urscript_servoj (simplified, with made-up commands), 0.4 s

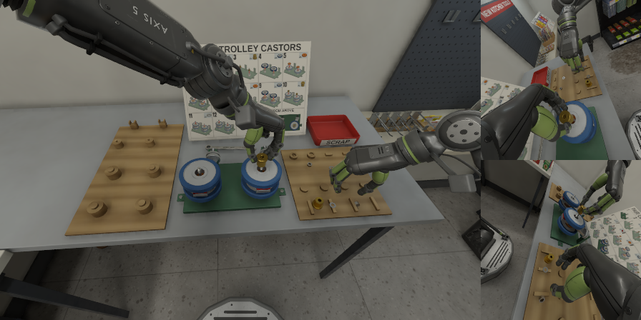R joints 37 72 -30 116 104 -74 -39, 380 -268 73, 0 0 -100, 28 96 0, 37, tips 15 20 124, 24 73 125, 6 73 125, -10 40 66, -21 39 60. L joints 143 2 -145 104 14 20 127, 421 -54 149, -8 -1 -100, -40 92 2, 21, tips 15 -23 124, 24 -59 125, 6 -58 126, -10 -43 56, -22 -42 51. Torso joints 380. Base. Head 0 48. Camera 101 -2 489, 67 0 -75, 0 -100 0
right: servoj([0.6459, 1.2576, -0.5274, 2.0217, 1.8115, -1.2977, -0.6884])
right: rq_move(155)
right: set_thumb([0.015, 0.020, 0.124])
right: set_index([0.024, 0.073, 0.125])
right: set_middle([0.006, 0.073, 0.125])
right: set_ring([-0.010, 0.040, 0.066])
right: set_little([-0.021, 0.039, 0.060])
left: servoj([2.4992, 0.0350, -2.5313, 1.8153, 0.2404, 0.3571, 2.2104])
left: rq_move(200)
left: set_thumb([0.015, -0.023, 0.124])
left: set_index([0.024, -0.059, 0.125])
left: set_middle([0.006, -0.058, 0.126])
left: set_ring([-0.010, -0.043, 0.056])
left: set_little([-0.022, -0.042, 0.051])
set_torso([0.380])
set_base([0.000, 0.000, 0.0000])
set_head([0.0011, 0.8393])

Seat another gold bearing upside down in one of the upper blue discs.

right: servoj([0.6430, 1.2585, -0.5277, 2.0221, 1.8109, -1.2950, -0.6902])
right: set_middle([0.006, 0.072, 0.125])
left: servoj([2.4655, 0.0530, -2.5111, 1.7991, 0.1717, 0.3641, 2.2685])
left: rq_move(239)
left: set_thumb([0.017, -0.034, 0.122])
left: set_index([0.023, -0.054, 0.123])
left: set_middle([0.006, -0.056, 0.125])
left: set_ring([-0.010, -0.044, 0.055])
left: set_little([-0.021, -0.042, 0.051])
set_torso([0.381])
set_base([0.000, 0.000, -0.0002])
set_head([0.0040, 0.8372])
